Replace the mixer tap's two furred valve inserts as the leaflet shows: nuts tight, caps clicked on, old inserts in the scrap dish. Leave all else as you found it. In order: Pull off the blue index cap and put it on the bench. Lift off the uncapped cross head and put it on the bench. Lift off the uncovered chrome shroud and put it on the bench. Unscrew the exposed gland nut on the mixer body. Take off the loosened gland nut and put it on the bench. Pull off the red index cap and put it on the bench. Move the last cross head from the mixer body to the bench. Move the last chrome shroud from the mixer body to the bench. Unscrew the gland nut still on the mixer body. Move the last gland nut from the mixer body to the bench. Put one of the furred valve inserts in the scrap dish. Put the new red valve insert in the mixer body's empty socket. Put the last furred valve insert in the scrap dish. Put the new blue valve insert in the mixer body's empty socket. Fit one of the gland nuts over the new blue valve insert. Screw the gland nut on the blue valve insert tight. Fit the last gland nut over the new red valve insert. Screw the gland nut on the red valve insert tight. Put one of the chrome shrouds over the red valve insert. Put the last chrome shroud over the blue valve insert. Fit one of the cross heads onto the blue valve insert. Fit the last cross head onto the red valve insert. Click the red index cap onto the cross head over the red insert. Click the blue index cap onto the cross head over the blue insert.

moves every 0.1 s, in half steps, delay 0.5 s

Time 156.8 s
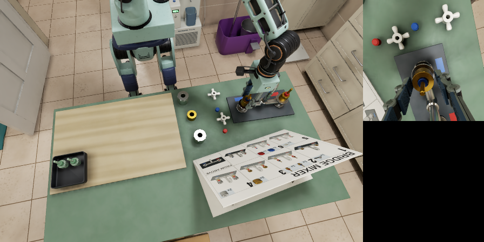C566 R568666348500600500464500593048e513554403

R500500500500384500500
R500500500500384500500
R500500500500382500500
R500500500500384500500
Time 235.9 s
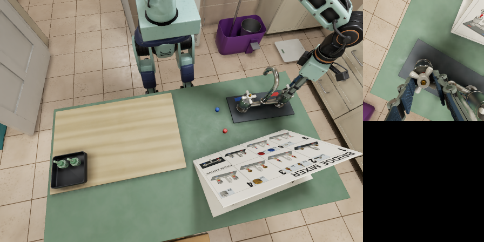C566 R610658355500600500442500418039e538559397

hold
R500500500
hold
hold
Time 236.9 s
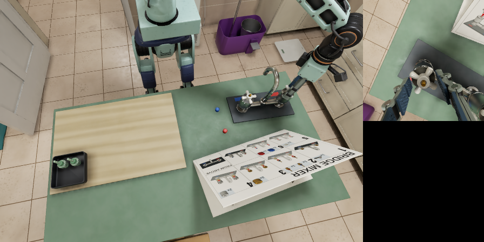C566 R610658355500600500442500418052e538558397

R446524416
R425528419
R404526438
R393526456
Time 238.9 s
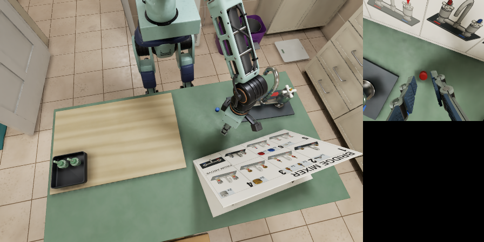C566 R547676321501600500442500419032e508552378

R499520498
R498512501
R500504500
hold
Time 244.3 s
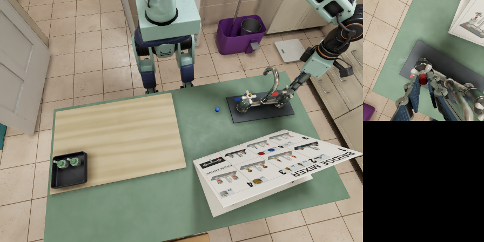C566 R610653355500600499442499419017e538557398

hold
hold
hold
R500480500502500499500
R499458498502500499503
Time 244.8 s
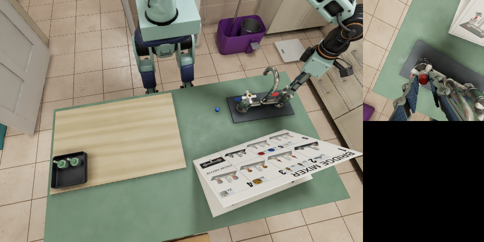C566 R610653355500600499442499419029e538557398

R494448490
R491454477
R479476445
R461498418
R435512413
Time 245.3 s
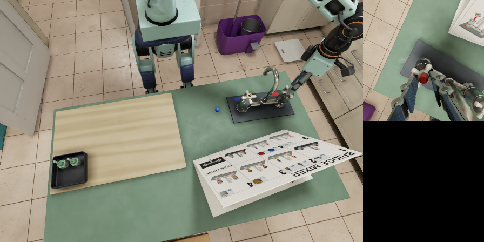C566 R610649355500600500442500419031e537555398

R411512427
R393510460
R385508493
R378510518
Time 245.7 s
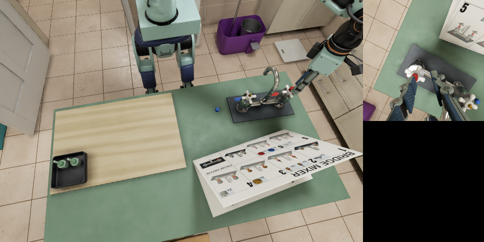C566 R605643344500600500442500419032e534557394

R381510530
R384516535
R386524534
R403546529
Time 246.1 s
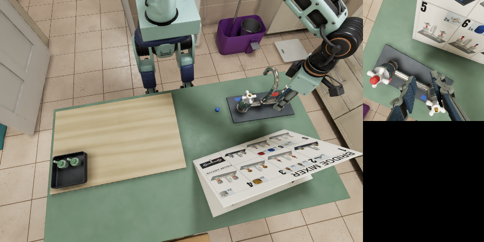C566 R583646334501600500442500419032e521547391

R423568522
R443592517
R456602512
R468588509
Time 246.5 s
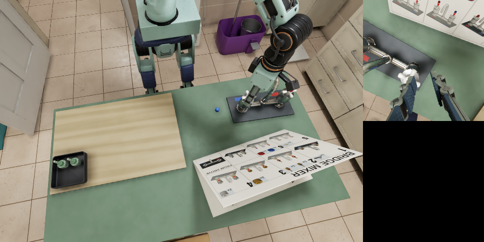C566 R558649341501600499442500419032e506534398

R476564507
R489530504
hold
hold
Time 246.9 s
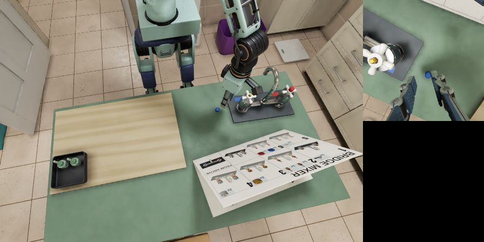C566 R544668345501600500442500419032e504536394

hold
R500514500
R498530501
R498530501
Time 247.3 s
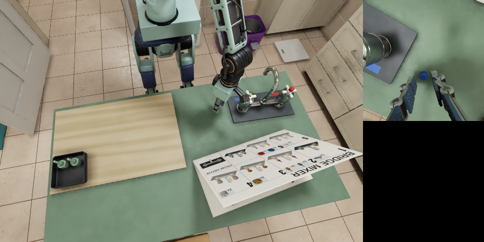C566 R541676346500600500442500419032e505539390

R500522500
R500510500
hold
hold
R500500500500500500477
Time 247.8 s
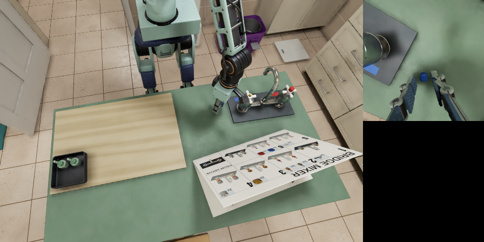C566 R541680346500600500442500419032e507541388

hold
hold
hold
hold
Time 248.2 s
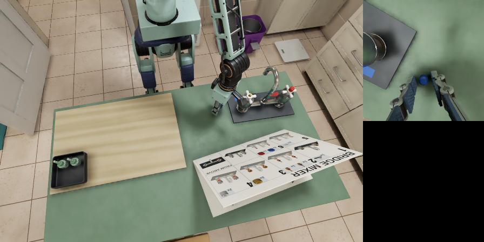C566 R541682346500600500442500419032e507542388

hold
hold
hold
R500472500
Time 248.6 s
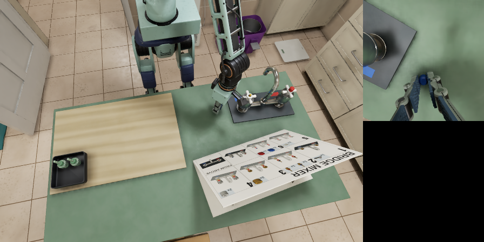C566 R541682346500600500442500419017e507542388

R503444501
R515418503
R533404501
R553398504
R566400506
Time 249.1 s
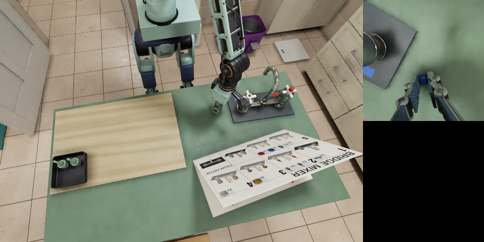C566 R541680346500600500442500419017e507541389

R580410506
R590426508
R577446506
R558464503
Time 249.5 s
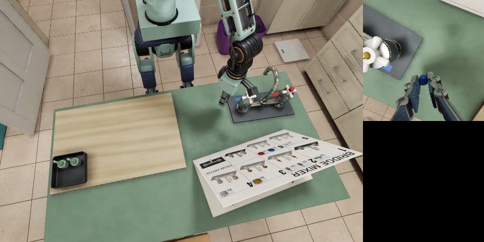C566 R547661347501600500442500419017e504533398

R529482502
hold
R502500499
hold
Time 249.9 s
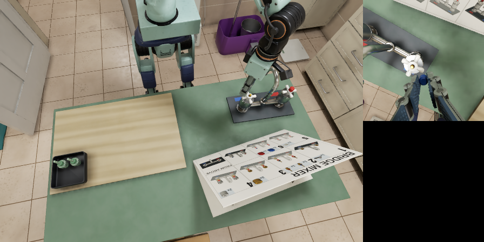C566 R564644348500600500442500419017e508532402

R500504500
R500522500
R500542500
R500544500
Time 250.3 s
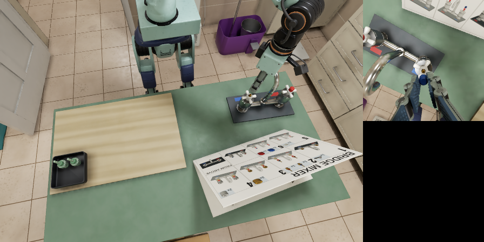C566 R568641348500600500442500419017e509533402

R500536500
R500526500
R500522500
R500520500
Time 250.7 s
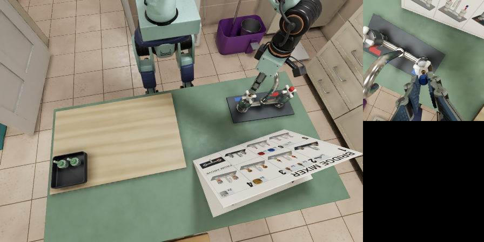C566 R568646348500600500442500419017e511534400

R498514501
R497512499
hold
hold
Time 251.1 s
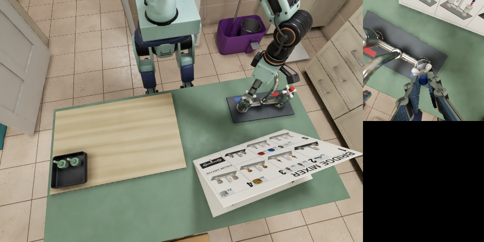C566 R568653348500600500442500419017e512536398

R502502499500500500500
hold
hold
hold
R500500500
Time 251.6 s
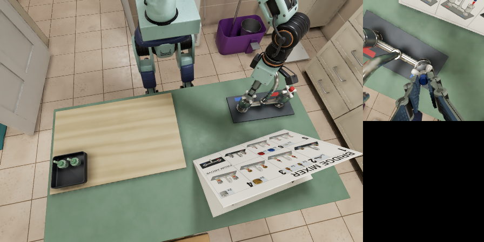C566 R568653348501600500442500419017e512537398

hold
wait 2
R500500500500500500514
R500500500500500500512
hold
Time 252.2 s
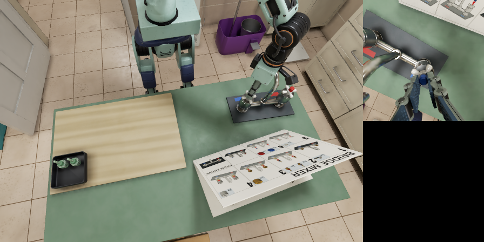C566 R568653348501600500442500419017e512536398

hold
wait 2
R500484500501500502500
R498462501501500502540
R498430501500500500540
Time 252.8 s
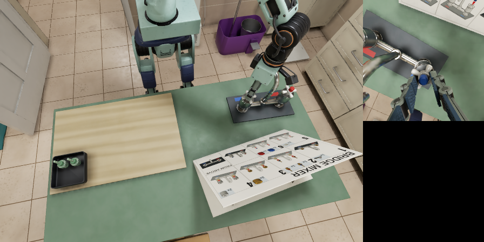C566 R568653348501600500442500419029e512536398

R498408504500500500540
R497410518
R492426537
R486440564
R484452579
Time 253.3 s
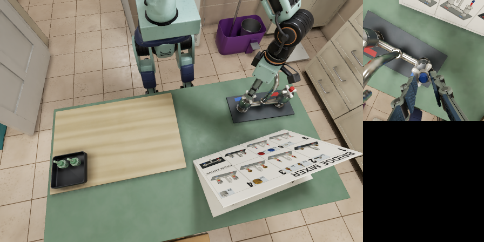C566 R568648348500600500442500419032e510534401

R486464571
R491476552
R496488525
hold
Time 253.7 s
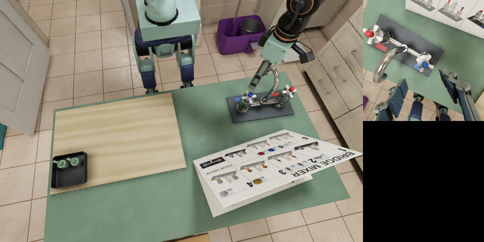C566 R567629354500600500442500419069e504526410

hold
hold
hold
hold
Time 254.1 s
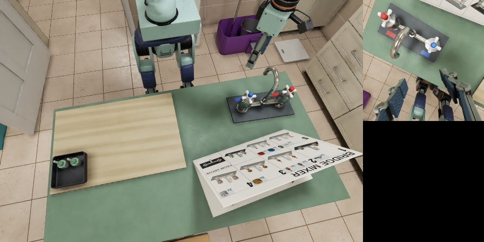C566 R564622368500600500442500419069e499522419

hold
hold
hold
hold
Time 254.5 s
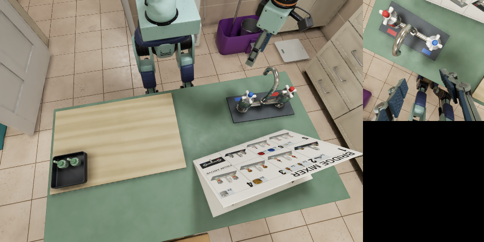C566 R564622368500600500442500419069e499522419

hold
hold
hold
hold
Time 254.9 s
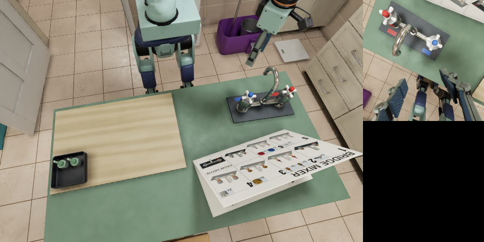C566 R564622368500600500442500419069e499522419

hold
hold
hold
hold
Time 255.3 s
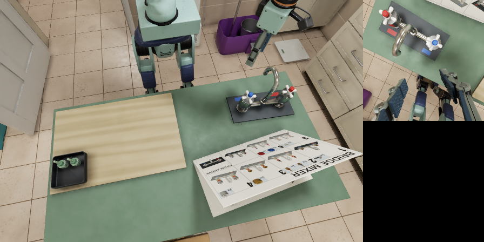C566 R564622368500600500442500419069e499522419

done
